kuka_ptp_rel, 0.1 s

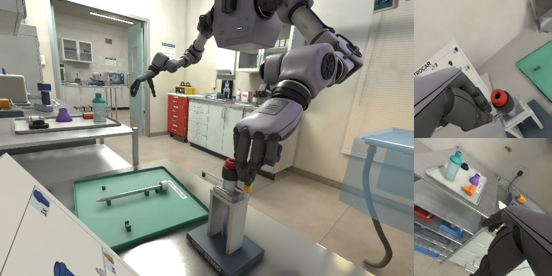R joints -41 61 132 14 -48 51, 344 -388 240, 0 0 -100, 100 0 0, 96, tips 15 -12 123, 26 105 124, 5 106 125, -16 106 122, -40 102 103. L joints -3 46 89 43 -45 4, 480 552 179, 7 0 -100, -99 -7 -7, 0, tips 15 -38 125, 21 -51 126, 5 -54 126, -11 -40 66, -27 -38 59. Torso joints 626. Base. Camera 735 779 327, -57 -78 -26, -82 57 7

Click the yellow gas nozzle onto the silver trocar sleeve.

R: PTP_REL {A1 -0.21, A2 0.33, A3 -0.03, A4 -0.16, A5 0.21, A6 0.42}
L: PTP_REL {A1 0.18, A2 0.57, A3 -1.10, A4 3.34, A5 0.60, A6 -1.39}
L: SET_thumb({thumb_x 1.0, thumb_y 1.1, thumb_z -1.5})
L: SET_index({index_x 0.3, index_y 3.0, index_z -1.0})
L: SET_middle({middle_x 0.0, middle_y 0.7, middle_z -1.5})
